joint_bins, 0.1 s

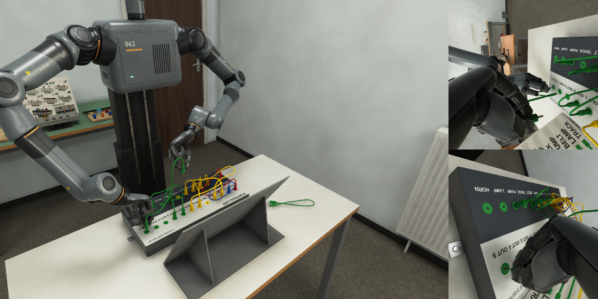R joints 46 67 -110 95 -14 17 9, 384 -201 95, 39 11 -91, -45 89 -9, 0, tips 18 36 124, 24 49 124, 6 56 125, -14 42 56. L joints 5 53 -53 120 -129 22 98, 336 -9 232, 69 -26 -67, 35 94 0, 4, tips 17 -34 124, 24 -55 124, 6 -56 125, -14 -43 57. Torso joints 900. Base. Camera 1104 -448 763, -68 57 -46, 63 77 2

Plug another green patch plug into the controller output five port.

127 128 128 128 128 128 127 0 128 128 128 128 128 128 128 128 128 128 128 128 128 128 128 128 128 128 128 0 128 128 128 128 128 128 128 128 128 128 128 128 128 128 128 128
